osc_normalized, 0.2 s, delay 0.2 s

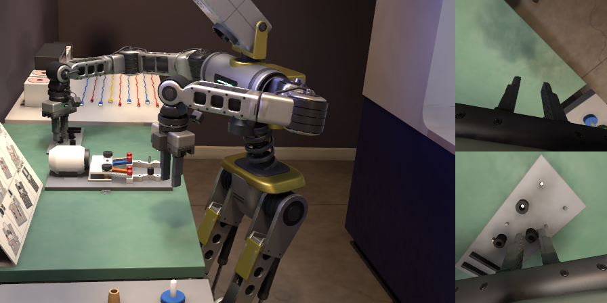R 457 -414 932, 0 0 -100, 85 52 0, 25. L 420 260 1032, 0 0 -100, -9 100 0, 35. Base. Camera 1033 1367 1547, -54 -78 -33, -83 55 7

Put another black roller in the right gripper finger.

[0.003, -0.001, -0.002, 0.000, 0.000, 0.000, 0.55, 0.000, 0.000, 0.000, 0.000, 0.000, 0.000, 0.36, 0.000, 0.000, 0.000]
